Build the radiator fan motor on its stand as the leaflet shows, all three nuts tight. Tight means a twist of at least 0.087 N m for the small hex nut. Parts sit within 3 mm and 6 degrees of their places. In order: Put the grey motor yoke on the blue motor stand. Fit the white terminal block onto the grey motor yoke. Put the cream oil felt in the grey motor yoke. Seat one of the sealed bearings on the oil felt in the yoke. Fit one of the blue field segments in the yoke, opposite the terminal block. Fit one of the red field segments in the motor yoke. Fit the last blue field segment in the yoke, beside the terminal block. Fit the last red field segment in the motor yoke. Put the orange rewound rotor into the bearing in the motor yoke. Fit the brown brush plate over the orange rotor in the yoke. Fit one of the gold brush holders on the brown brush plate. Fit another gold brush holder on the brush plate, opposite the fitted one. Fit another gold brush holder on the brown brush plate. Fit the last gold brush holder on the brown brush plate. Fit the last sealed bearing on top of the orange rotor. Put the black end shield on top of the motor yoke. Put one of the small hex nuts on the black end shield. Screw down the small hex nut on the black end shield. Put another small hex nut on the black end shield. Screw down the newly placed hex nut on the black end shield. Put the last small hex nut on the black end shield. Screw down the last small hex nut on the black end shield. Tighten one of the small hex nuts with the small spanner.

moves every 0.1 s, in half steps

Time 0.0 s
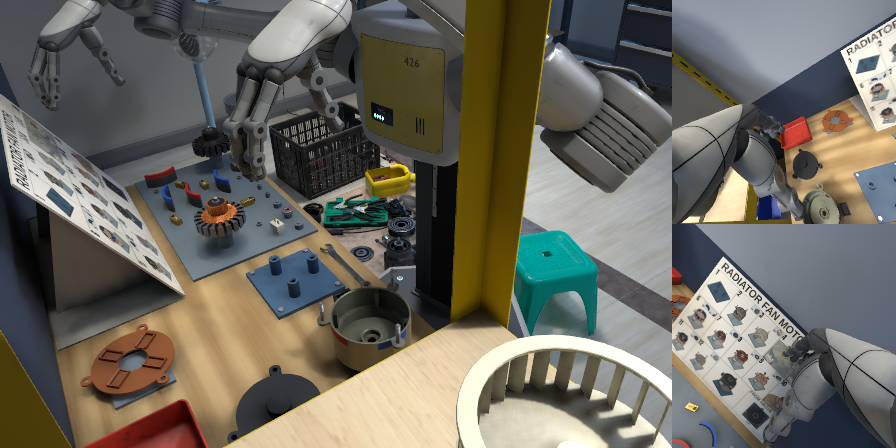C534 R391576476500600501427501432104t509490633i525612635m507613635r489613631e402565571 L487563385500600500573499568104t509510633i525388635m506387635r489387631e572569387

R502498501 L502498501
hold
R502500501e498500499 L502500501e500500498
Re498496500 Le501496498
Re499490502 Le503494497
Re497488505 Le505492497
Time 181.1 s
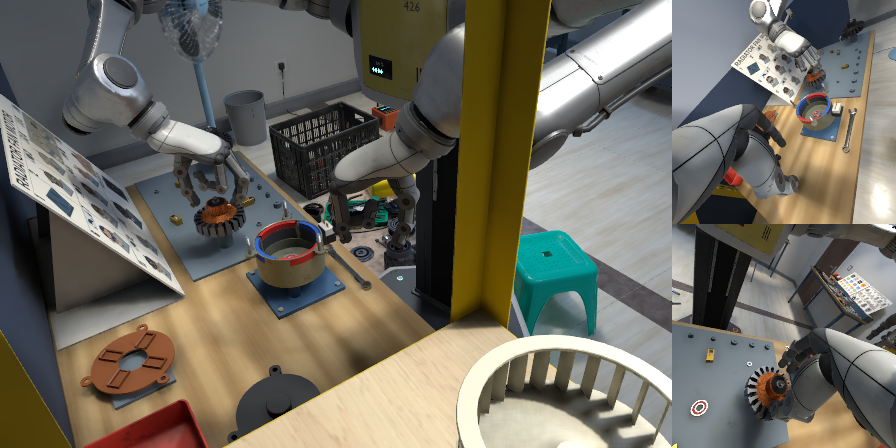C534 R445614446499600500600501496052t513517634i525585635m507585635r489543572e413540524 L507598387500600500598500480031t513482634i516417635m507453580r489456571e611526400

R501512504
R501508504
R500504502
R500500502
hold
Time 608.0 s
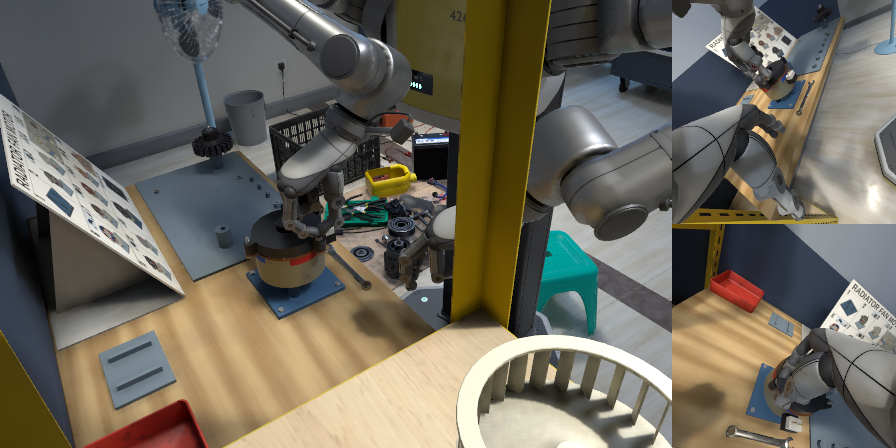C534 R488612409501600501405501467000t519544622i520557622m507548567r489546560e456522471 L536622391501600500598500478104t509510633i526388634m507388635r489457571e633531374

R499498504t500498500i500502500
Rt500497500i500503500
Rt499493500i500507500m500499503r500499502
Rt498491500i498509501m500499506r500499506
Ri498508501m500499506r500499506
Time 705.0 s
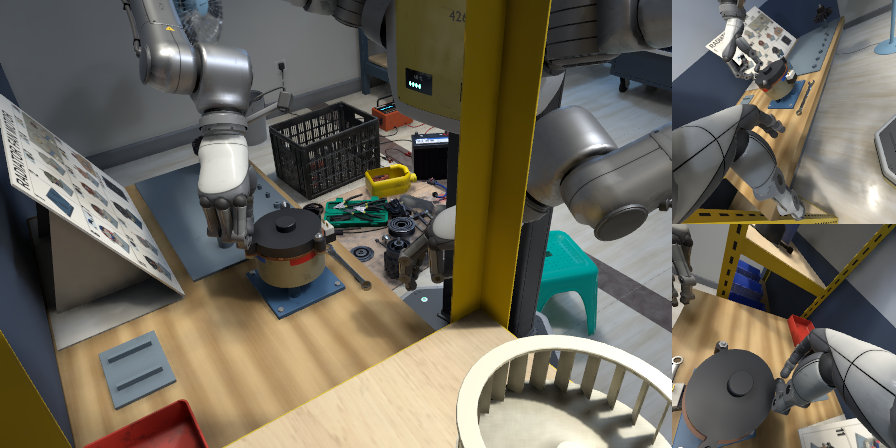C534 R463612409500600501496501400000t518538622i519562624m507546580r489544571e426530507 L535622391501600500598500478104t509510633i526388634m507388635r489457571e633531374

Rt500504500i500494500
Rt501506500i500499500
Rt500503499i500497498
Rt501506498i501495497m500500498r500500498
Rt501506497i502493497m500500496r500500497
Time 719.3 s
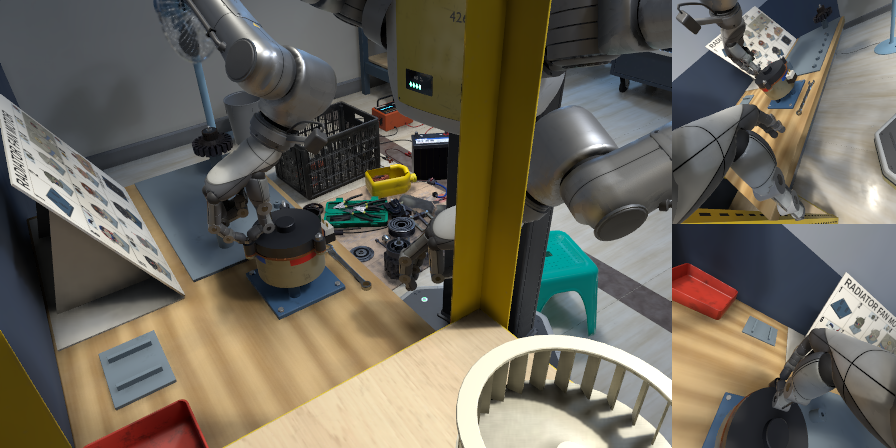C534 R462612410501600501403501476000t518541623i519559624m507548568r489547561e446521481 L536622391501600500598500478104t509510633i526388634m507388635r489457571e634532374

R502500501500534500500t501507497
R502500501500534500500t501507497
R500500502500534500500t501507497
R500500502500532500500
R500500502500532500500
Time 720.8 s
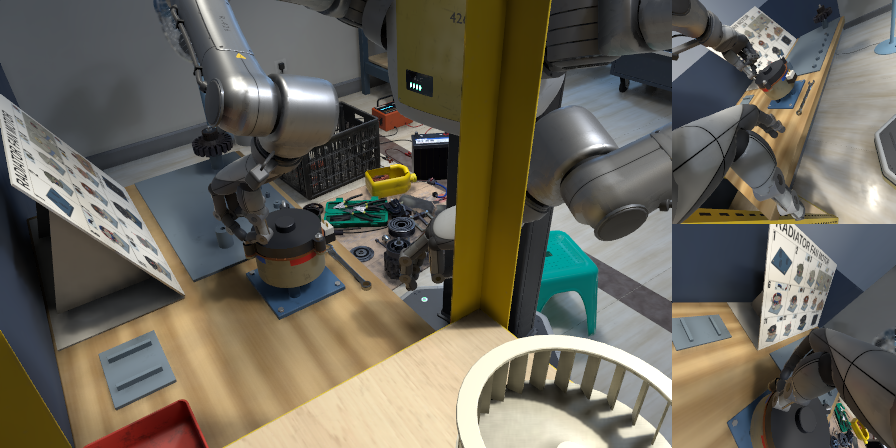C534 R463612410501600500415500553000t518541623i519559624m507548568r489547561e454530469 L536622391500600500598500478104t509510633i526388634m507388635r489457571e634532374

Rt500504499i500497499
Rt500500501i500499500
Rt500499500i500501500
hold
Rt500498500i500502500
Rt500498500i500502500
Rt499495500i499505500m500500501r500500501
Rt499493500i499506500m500499505r500498505
Rt499495500m500500506r500499506
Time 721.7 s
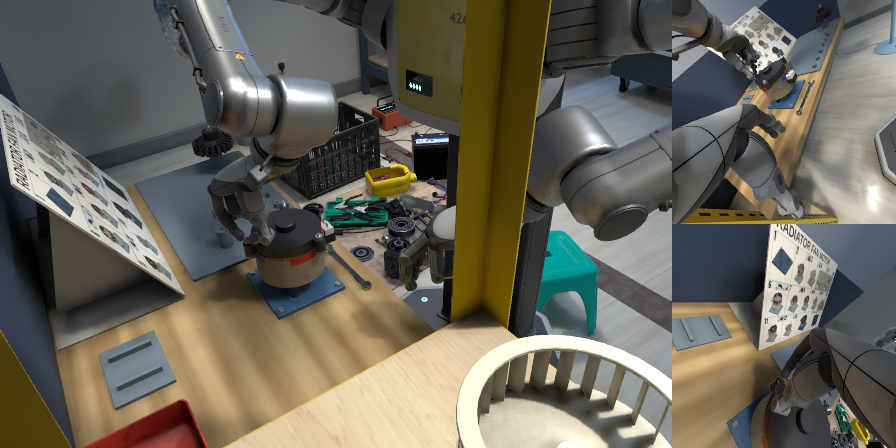C534 R462612410501600500415500553005t517536623i518565624m507548570r489546562e454530469 L536622391501600500598500478104t509510633i526388634m507388635r489457571e634532374

Rt500498500m500500506r500499506
Rm500500506r500499505
Rm500500502r500498504
R500498502500496500500m500500502r500499503
R501500504500484500500m500500502
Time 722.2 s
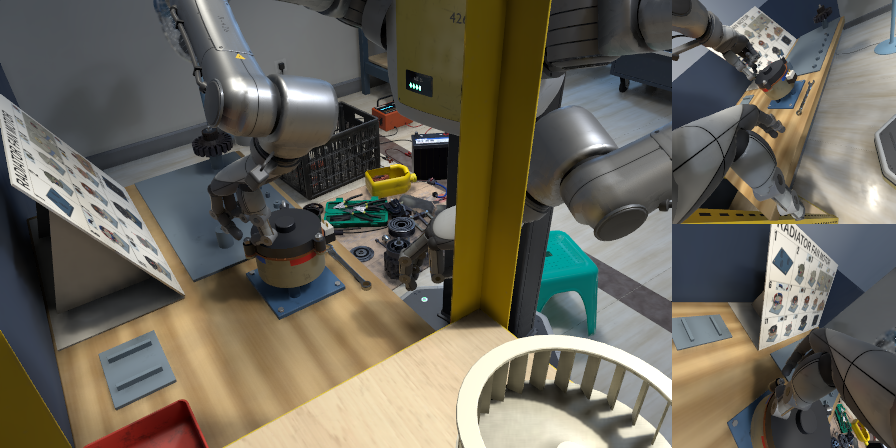C534 R462612410501600501414500552008t517534623i518567624m507548577r489543570e454529469 L536622391501600500598500478104t509510633i526388634m507388635r489457571e634532374

R499498504500474500500m500499504r500500501
R499496504500472500500m500500502
R500498502498472500500m500500501
R501498504498470500500
R499498504500470500500
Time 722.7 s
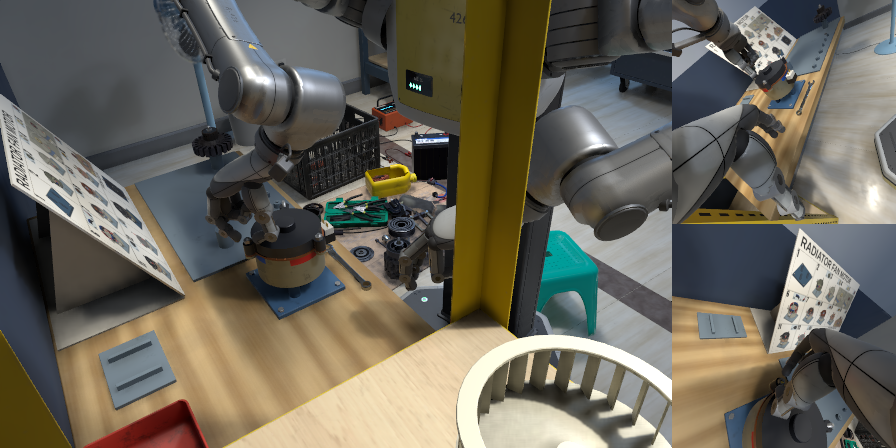C534 R462612410500600500404500527008t517534623i518567624m507547580r489543571e452526473 L536622391500600500598500478104t509510633i526388634m507388635r489457571e634532374

R499498504500470500500
R500498502500468500500
R501496504500466500500
R501496504500466500500
R499496502500468498500
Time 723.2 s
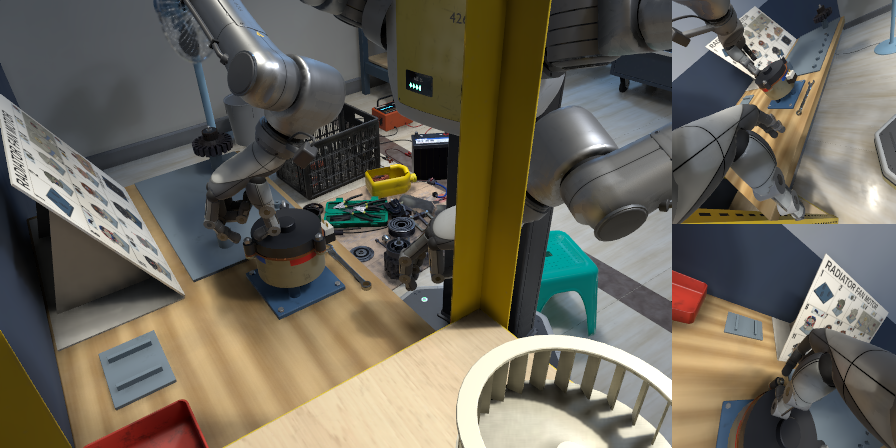C534 R462612410500600501400500497008t517534623i518567624m507547580r489543571e449523477 L536622391500600500598500478104t509510633i526388634m507388635r489457571e634532374

R499498502498466499500
R499498504498466500500
R501498504500466500500
R500496502500466500500
R500498502500466500500
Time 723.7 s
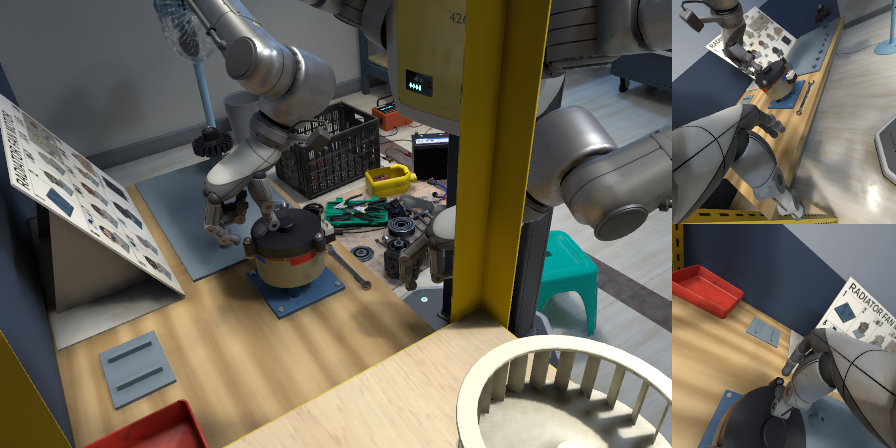C534 R462612410500600501407500464008t517534623i518567624m507547580r489543571e444521484 L536622391500600500598500478104t509510633i526388634m507388635r489457571e634532374

R499498502498466499500
R499498502498464499500e482496525
R499498504500464500500e482498525
R501498504500466500500e480504526
R500500502500466498500e480508526
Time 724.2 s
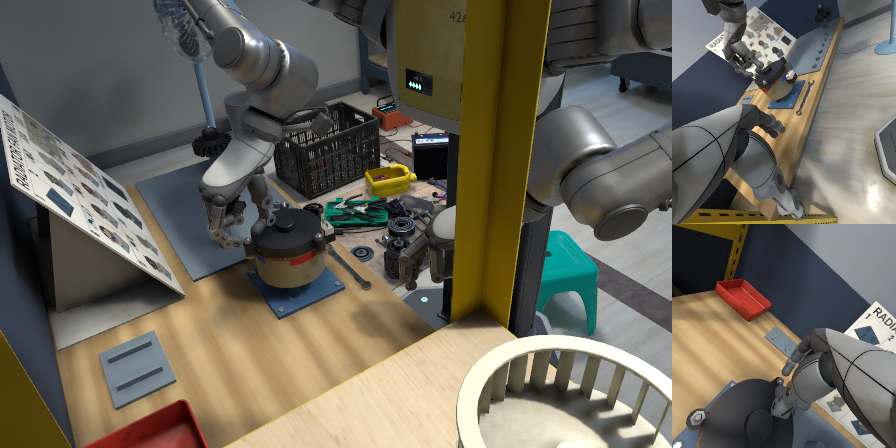C534 R463612410499600501424500435008t517534623i518567624m507547580r489543571e439521491 L536622391501600500598500478104t509510633i526388634m507388635r489457571e634531374

R500498502500466498500
R501498504498466500500
R499498504498466500500
R499500502500468498500
R499500502500468498500
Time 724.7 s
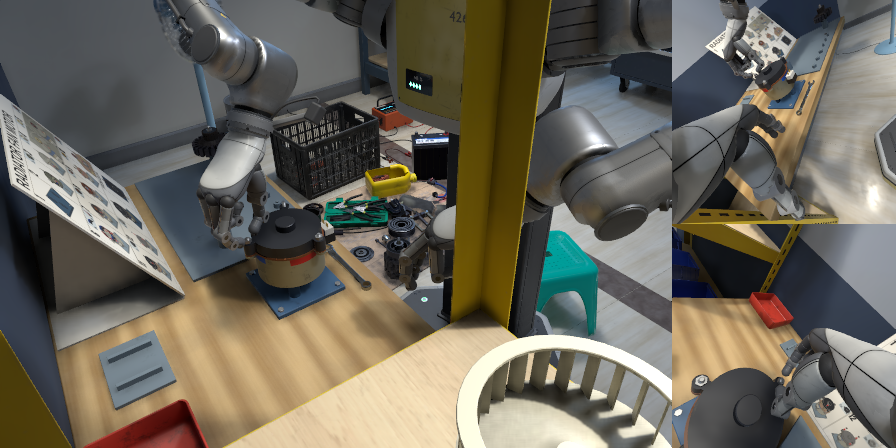C534 R463612409499600501448501414008t517534623i518567624m507547580r489543571e434522498 L536622391500600500598500478104t509510633i526388634m507388635r489457571e634531374

R499498502500468498500
R499498502500468498500
R500500502500470498500
R500498502498470500500
R500498502498470500500
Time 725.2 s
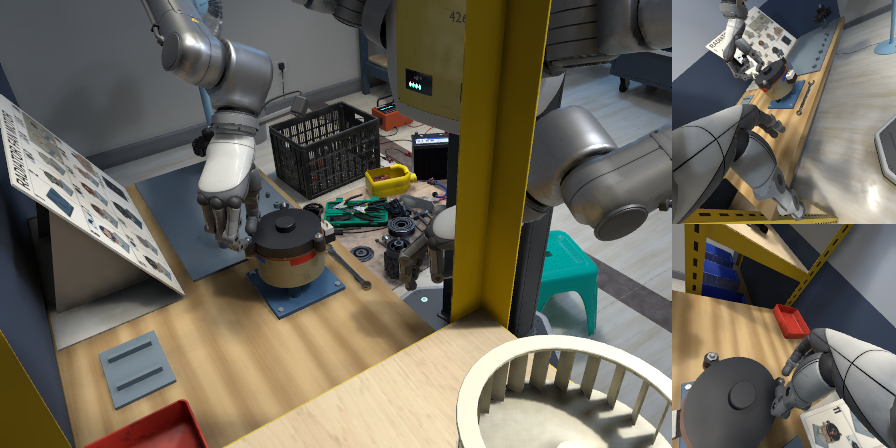C534 R463612409499600501476501403008t517534623i518567624m507547580r489543571e429526504 L535622391500600500598500478104t509510633i526388634m507388635r489457571e634531374

R499500502500472498500
R499500502500474498500
R501498504500480498500
hold
R500498502
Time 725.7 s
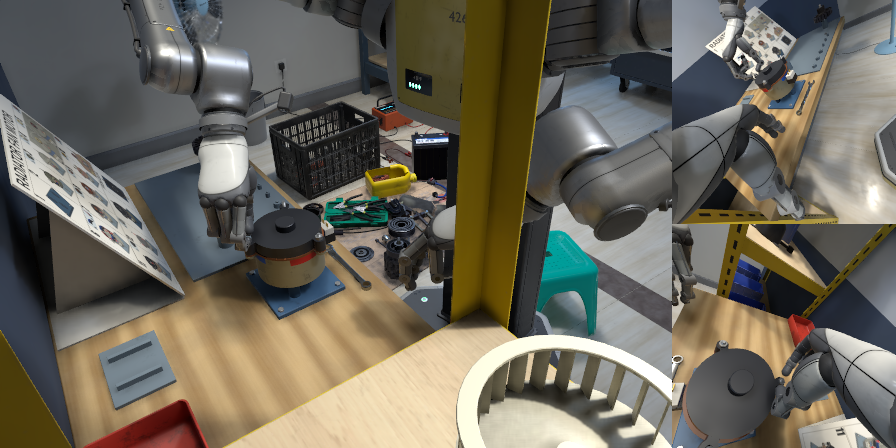C534 R463612409499600501496501400008t517534623i518567624m507547580r489543571e426530507 L535622391501600500598500478104t509510633i526388634m507388635r489457571e634531374

hold
hold
Rt501504500i501496500
Rt501506500i501494500
Rt501506500
Rt501506500i500494500
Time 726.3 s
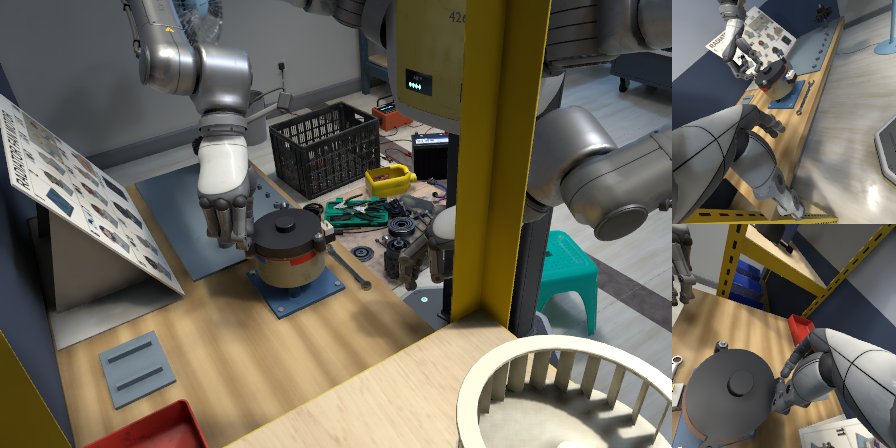C534 R463612409500600501496501400000t518539623i519562624m507547580r489543571e426530507 L535622391501600500598500478104t509510633i526388634m507388635r489457571e634531374

Rt501506500i500494500
Rt500502499i500499499
Rt501505498i501495497m499500499r500500499
Rt501508497i502493496m500500496r500500497
Rt501506498i501493497
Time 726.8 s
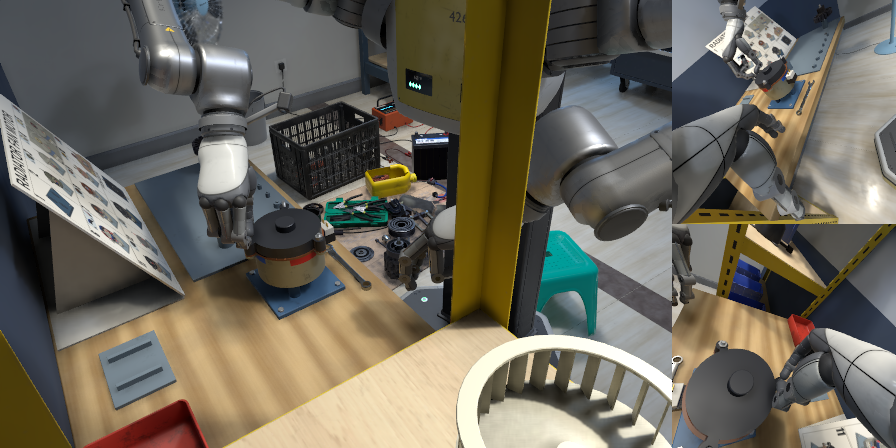C534 R463612409500600501496501400000t518541623i519560624m507547578r489544570e426530507 L535622391501600500598500478104t509510633i526388634m507388635r489457571e634531374

Rt501505498i501495498m500500497r500500497
Rt500504498m500500497r500500497
Rm500500497
Rr500501498
hold
hold
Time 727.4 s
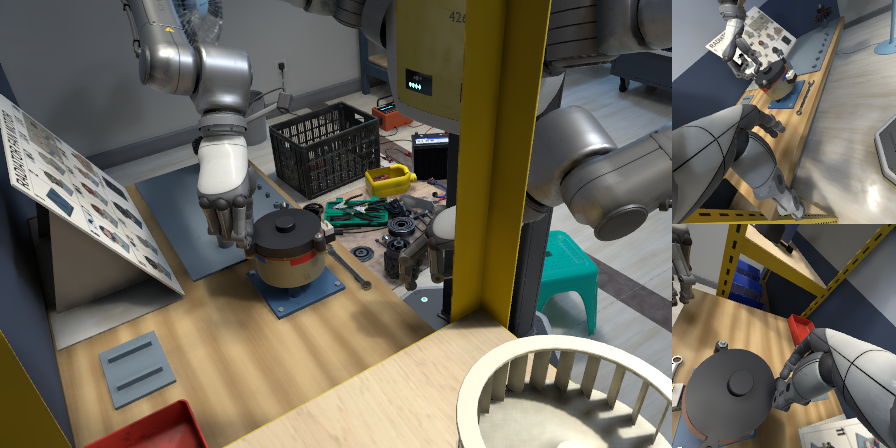C534 R463612409500600501496501400000t518541623i519560624m507547573r489544565e426530507 L535622391501600500598500478104t509510633i526388634m507388635r489457571e634531374

R501498504500510500500
R501498504500522500500e515478484
R501498504500528500500
R501498504500528502500
R501498504500530502500
